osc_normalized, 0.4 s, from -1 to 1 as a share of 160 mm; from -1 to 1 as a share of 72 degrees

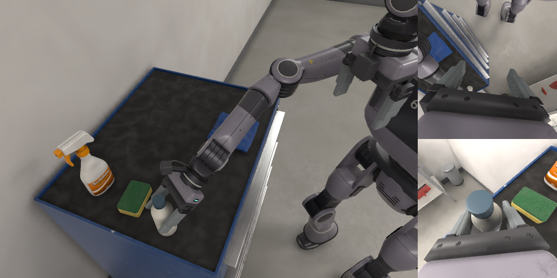R 767 -133 951, 79 14 -60, 17 -98 0, 66. L 338 -49 1228, 0 0 -100, 0 100 0, 94. Camera 756 214 1595, -24 -62 -75, -92 39 -3

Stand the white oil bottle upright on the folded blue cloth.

[0.000, 0.000, 0.000, 0.000, 0.000, 0.000, -0.27, 0.000, 0.000, 0.000, 0.000, 0.000, 0.000, -1.00]
